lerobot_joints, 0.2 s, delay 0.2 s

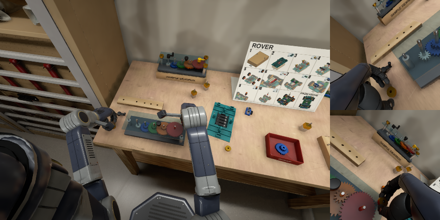R joints -71 22 47 94 -27 -73 15, 474 8 81, 0 0 -100, 100 9 0, 11, tips 15 33 124, 23 58 125, 6 60 124, -10 42 58, -21 42 52. L joints 92 -2 -56 104 21 -72 -38, 412 346 33, 0 0 -100, -100 1 0, 34, tips 15 -23 125, 24 -71 125, 6 -72 126, -10 -40 66, -21 -39 60. Torso joints 655. Base. Head 12 55. Camera 103 16 685, 56 12 -82, 21 -98 0
{"right_j1.pos": -71.3, "right_j2.pos": 22.2, "right_j3.pos": 47.2, "right_j4.pos": 94.4, "right_j5.pos": -26.9, "right_j6.pos": -73.1, "right_j7.pos": 15.1, "right_grip.pos": 12, "right_thumb_x.pos": 14.7, "right_thumb_y.pos": 32.9, "right_thumb_z.pos": 124.0, "right_index_x.pos": 23.4, "right_index_y.pos": 58.4, "right_index_z.pos": 125.2, "right_middle_x.pos": 6.2, "right_middle_y.pos": 59.6, "right_middle_z.pos": 123.8, "right_ring_x.pos": -10.1, "right_ring_y.pos": 42.1, "right_ring_z.pos": 57.6, "right_little_x.pos": -21.4, "right_little_y.pos": 41.6, "right_little_z.pos": 52.1, "left_j1.pos": 91.9, "left_j2.pos": -1.6, "left_j3.pos": -56.1, "left_j4.pos": 103.5, "left_j5.pos": 20.6, "left_j6.pos": -72.4, "left_j7.pos": -37.6, "left_grip.pos": 35, "left_thumb_x.pos": 15.0, "left_thumb_y.pos": -22.6, "left_thumb_z.pos": 124.7, "left_index_x.pos": 24.2, "left_index_y.pos": -71.2, "left_index_z.pos": 125.3, "left_middle_x.pos": 6.0, "left_middle_y.pos": -71.5, "left_middle_z.pos": 125.5, "left_ring_x.pos": -9.6, "left_ring_y.pos": -39.9, "left_ring_z.pos": 65.7, "left_little_x.pos": -21.4, "left_little_y.pos": -38.7, "left_little_z.pos": 60.0, "t1.pos": 654.9, "forward.pos": 0.0, "left.pos": 0.0, "turn_left.pos": 0.0, "pan.pos": 12.0, "tilt.pos": 55.0}

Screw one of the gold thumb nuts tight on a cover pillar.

{"right_j1.pos": -71.2, "right_j2.pos": 22.4, "right_j3.pos": 47.2, "right_j4.pos": 94.2, "right_j5.pos": -27.0, "right_j6.pos": -73.1, "right_j7.pos": 15.2, "right_grip.pos": 0, "right_thumb_x.pos": 15.5, "right_thumb_y.pos": 38.0, "right_thumb_z.pos": 122.5, "right_index_x.pos": 23.4, "right_index_y.pos": 55.6, "right_index_z.pos": 124.3, "right_middle_x.pos": 6.2, "right_middle_y.pos": 58.2, "right_middle_z.pos": 124.1, "right_ring_x.pos": -10.2, "right_ring_y.pos": 42.4, "right_ring_z.pos": 57.3, "right_little_x.pos": -20.9, "right_little_y.pos": 40.8, "right_little_z.pos": 51.6, "left_j1.pos": 91.9, "left_j2.pos": -1.6, "left_j3.pos": -56.2, "left_j4.pos": 103.5, "left_j5.pos": 20.6, "left_j6.pos": -72.4, "left_j7.pos": -37.5, "left_grip.pos": 35, "left_thumb_x.pos": 15.1, "left_thumb_y.pos": -22.7, "left_thumb_z.pos": 124.7, "left_index_x.pos": 24.2, "left_index_y.pos": -71.3, "left_index_z.pos": 125.3, "left_middle_x.pos": 6.0, "left_middle_y.pos": -71.3, "left_middle_z.pos": 125.7, "left_ring_x.pos": -9.6, "left_ring_y.pos": -40.0, "left_ring_z.pos": 65.8, "left_little_x.pos": -21.3, "left_little_y.pos": -38.6, "left_little_z.pos": 60.0, "t1.pos": 654.9, "forward.pos": 0.0, "left.pos": 0.0, "turn_left.pos": 0.0, "pan.pos": 11.9, "tilt.pos": 55.0}
